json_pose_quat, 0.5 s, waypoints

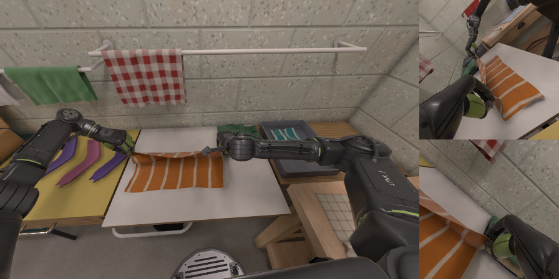R 506 -118 113, 23 1 -97, 97 4 23, 0, tips 14 43 123, 22 57 125, 4 54 124, -13 50 122, -27 52 109. L 534 287 111, -3 -19 -98, 15 97 -20, 0, tips 15 -48 121, 22 -55 125, 4 -57 124, -12 -52 121, -28 -54 109. Base. Head -8 45. Camera 105 -10 587, 70 -10 -71, -14 -99 0
{"right": {"position": [0.506, -0.118, 0.113], "rotation": [0.079, 0.686, 0.718, 0.085], "gripper": 0.000, "thumb": [0.014, 0.043, 0.123], "index": [0.022, 0.057, 0.125], "middle": [0.004, 0.054, 0.124], "ring": [-0.013, 0.050, 0.122], "little": [-0.027, 0.052, 0.109]}, "left": {"position": [0.534, 0.287, 0.111], "rotation": [0.006, -0.075, -0.992, 0.099], "gripper": 0.000, "thumb": [0.015, -0.048, 0.121], "index": [0.022, -0.055, 0.125], "middle": [0.004, -0.057, 0.124], "ring": [-0.012, -0.052, 0.121], "little": [-0.028, -0.054, 0.109]}, "base": [0.000, 0.000, 0.000], "head": [-0.139, 0.785]}

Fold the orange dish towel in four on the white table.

{"right": {"position": [0.472, -0.113, 0.088], "rotation": [0.068, 0.675, 0.731, 0.076], "thumb": [0.018, 0.058, 0.117], "index": [0.021, 0.047, 0.122], "middle": [0.005, 0.051, 0.123], "ring": [-0.013, 0.051, 0.122], "little": [-0.028, 0.052, 0.109]}, "left": {"position": [0.490, 0.293, 0.081], "rotation": [0.015, -0.179, -0.980, 0.081], "thumb": [0.017, -0.057, 0.117], "index": [0.021, -0.047, 0.121], "middle": [0.005, -0.053, 0.123], "little": [-0.028, -0.055, 0.109]}, "head": [-0.142, 0.786]}
